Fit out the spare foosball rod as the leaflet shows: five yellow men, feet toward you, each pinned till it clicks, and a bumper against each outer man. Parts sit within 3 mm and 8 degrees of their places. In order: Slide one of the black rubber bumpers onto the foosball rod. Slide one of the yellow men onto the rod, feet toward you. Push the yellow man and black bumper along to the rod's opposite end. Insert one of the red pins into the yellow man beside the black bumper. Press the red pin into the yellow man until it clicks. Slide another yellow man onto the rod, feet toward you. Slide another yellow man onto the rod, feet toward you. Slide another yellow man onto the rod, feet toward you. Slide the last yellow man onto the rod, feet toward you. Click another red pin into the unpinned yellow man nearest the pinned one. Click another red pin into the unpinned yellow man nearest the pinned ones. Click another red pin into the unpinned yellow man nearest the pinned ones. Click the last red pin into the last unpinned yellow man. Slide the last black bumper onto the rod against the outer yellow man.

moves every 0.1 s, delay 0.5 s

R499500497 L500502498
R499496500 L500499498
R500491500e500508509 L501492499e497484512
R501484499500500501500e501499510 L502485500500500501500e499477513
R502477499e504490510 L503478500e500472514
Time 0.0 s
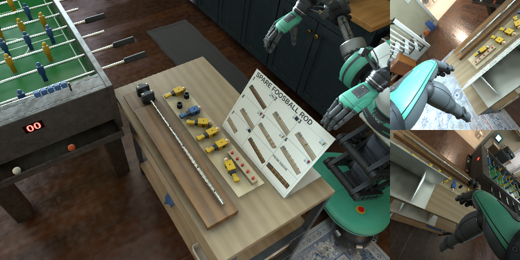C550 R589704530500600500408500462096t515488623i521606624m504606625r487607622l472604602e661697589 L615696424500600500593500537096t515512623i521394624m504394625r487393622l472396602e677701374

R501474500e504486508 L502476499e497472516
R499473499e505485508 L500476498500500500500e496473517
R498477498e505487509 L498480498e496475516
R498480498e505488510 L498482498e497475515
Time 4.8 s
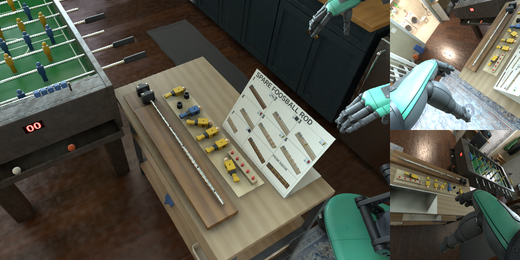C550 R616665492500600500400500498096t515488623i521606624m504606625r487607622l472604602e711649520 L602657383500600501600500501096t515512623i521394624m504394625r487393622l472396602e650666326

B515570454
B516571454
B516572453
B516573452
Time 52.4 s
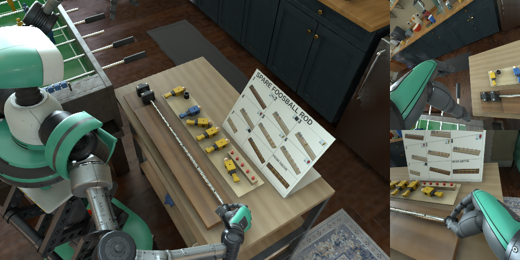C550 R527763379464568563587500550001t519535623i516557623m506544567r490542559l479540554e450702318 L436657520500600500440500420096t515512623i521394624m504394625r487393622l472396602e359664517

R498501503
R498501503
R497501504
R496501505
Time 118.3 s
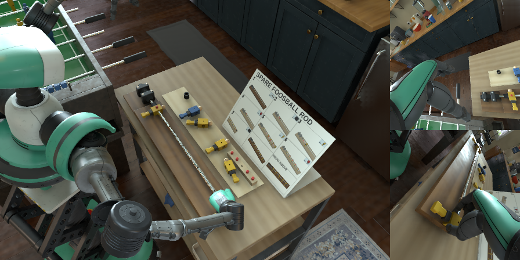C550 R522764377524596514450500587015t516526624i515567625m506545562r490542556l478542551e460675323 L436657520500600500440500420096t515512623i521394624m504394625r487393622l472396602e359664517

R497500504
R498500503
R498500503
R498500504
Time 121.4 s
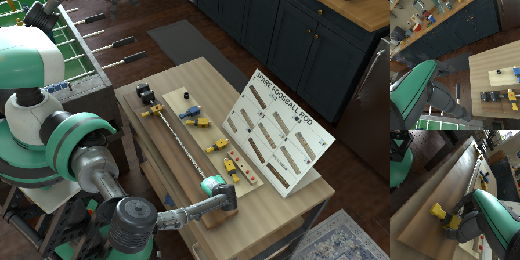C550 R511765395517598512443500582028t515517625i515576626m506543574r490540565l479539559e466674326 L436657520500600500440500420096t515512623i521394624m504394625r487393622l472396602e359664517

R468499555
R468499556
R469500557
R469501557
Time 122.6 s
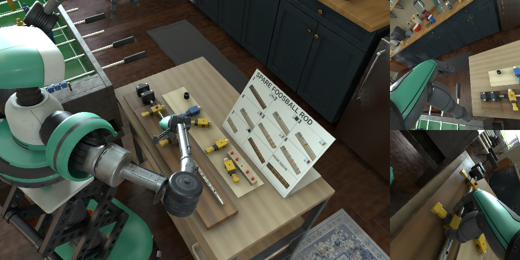C550 R470765466514599510440500580027t515517625i515576626m506543574r490540566l479539560e492702362 L436657520500600500440500420096t515512623i521394624m504394625r487393622l472396602e359664517

hold
R500498499
R500490498
R502481497
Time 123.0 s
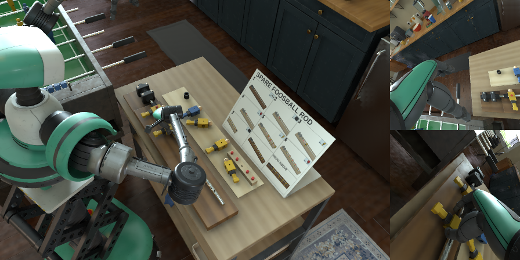C550 R466765473514598510440500580027t515517625i515576626m506543574r490540566l479539560e493704370 L436657520500600500440500420096t515512623i521394624m504394625r487393622l472396602e359664517

R507477500499504501500
R514479505499509502500
R528487512498519504500
R542495518497528506500
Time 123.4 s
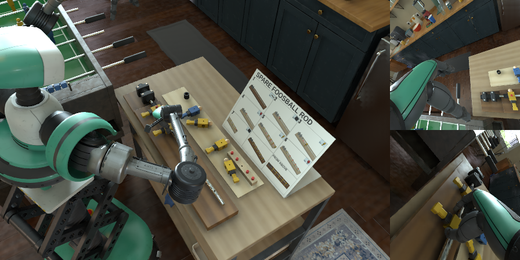C550 R466763473514598511440500580027t515517625i515576626m506543574r490540566l479539560e493704369 L436657520500600500440500420096t515512623i521394624m504394625r487393622l472396602e359664517

R550501521497531507500
R552505521498530507500
R548508519499525506500e502503516
R542509517500519504500
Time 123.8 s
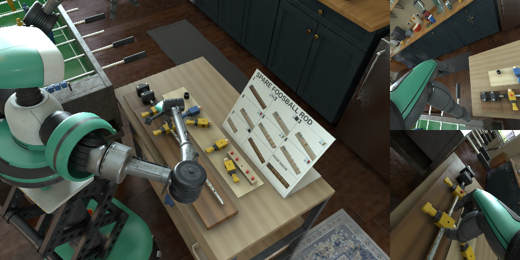C550 R473755475512599507453499588027t515518625i515576626m506543574r490540566l479539560e493702369 L436657520500600500440500420096t515512623i521394624m504394625r487393622l472396602e359664517

R531508513501513502500
R520506508501507501500
R509504504
hold
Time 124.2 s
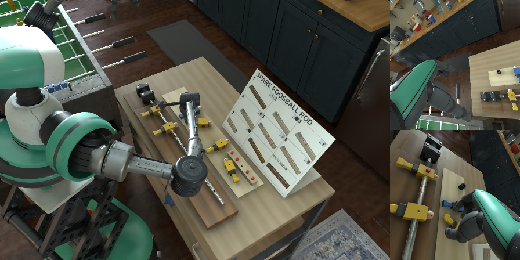C550 R496758484502600500497500600027t515518625i515576626m506543574r490540566l479539560e494703376 L436657520500600500440500420096t515512623i521394624m504394625r487393622l472396602e359664517

R500500500
hold
R500501499
R500508499
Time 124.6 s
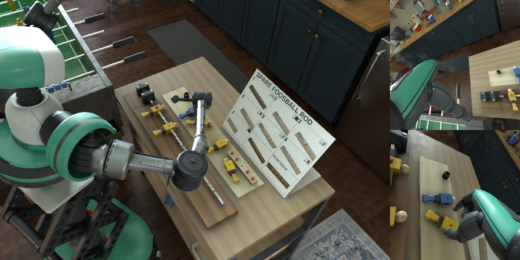C550 R503760487499600500506500600027t515518625i515576626m506543574r490540566l479539560e494705380 L436657520500600500440500420096t515512623i521394624m504394625r487393622l472396602e359664517

R501516499
R501520499
R500520499
R500517498500501500500
R500513498
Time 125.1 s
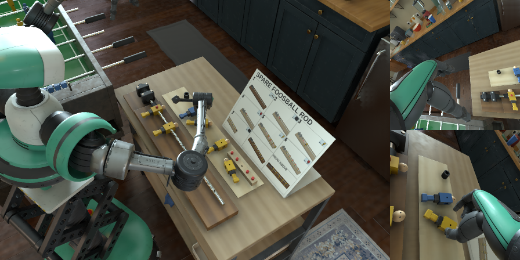C550 R503761487500600500506500600027t515518625i515576626m506543574r490540566l479539560e494705380 L436657520500600500440500420096t515512623i521394624m504394625r487393622l472396602e359664517

hold
R500502499
hold
hold
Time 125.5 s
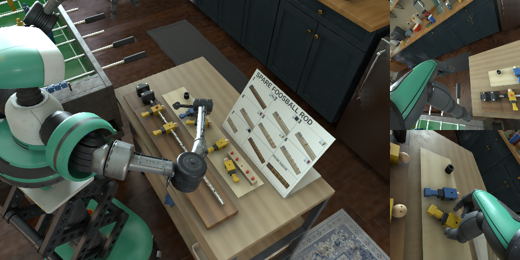C550 R504770487500600500507500600027t515518625i515576626m506543574r490540566l479539560e493708380 L436657520500600500440500420096t515512623i521394624m504394625r487393622l472396602e359664517

Rt500504500i500496500
Rt500506500i500494500
Ri500494500
Rt500505500i500493500
Rt500505500i500493500
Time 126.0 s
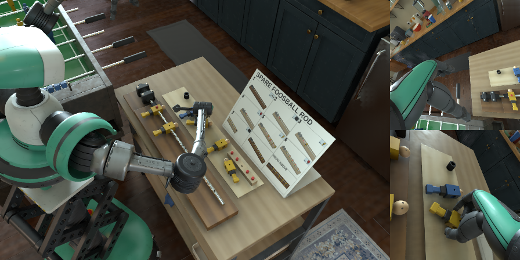C550 R504771487500600500507500600027t515518625i515576626m506543574r490540566l479539560e493709380 L436657520500600500440500420096t515512623i521394624m504394625r487393622l472396602e359664517

Rt500505500i500493500
Rt500506498i501493498
Rt501514496i502486495m500500498r500500498l500500498
Rt502522493i503479492m500500497r500500497l501500497
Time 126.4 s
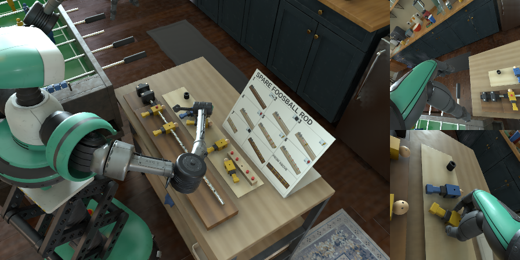C550 R504771487500600500507500600018t515523625i515569626m506543574r490540566l479539560e493709380 L436657520500600500440500420096t515512623i521394624m504394625r487393622l472396602e359664517

Rt502523493i503479493m500500497
Rm500500497r500500497l501501497
Rm500500497r500500497
Rm500500497l500500498
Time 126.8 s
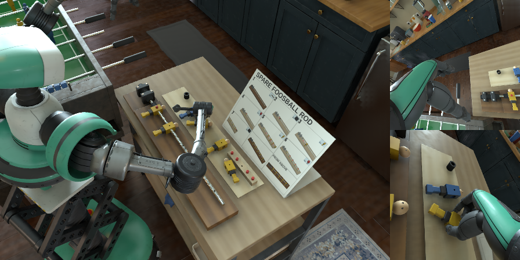C550 R504771487500600500507500600016t515524625i515567626m506543573r490540565l478539559e493709380 L436657520500600500440500420096t515512623i521394624m504394625r487393622l472396602e359664517

Rm500500497r500500497l500500498
hold
R500498500m500500497r500501497l500501498
R500491500
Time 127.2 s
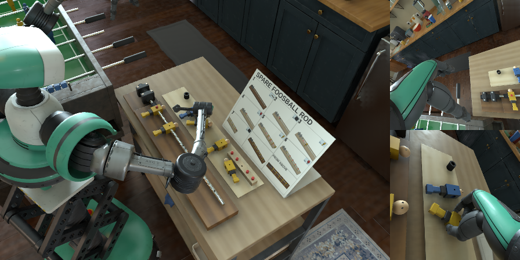C550 R504772486500600500507500600015t515525624i515566625m507544569r490540561l479540555e493709380 L436657520500600500440500420096t515512623i521394624m504394625r487393622l472396602e359664517

R500481499
R500470495500499500500m500501498r499501499l500501499
R500464488500498500500
R502470474500496500500
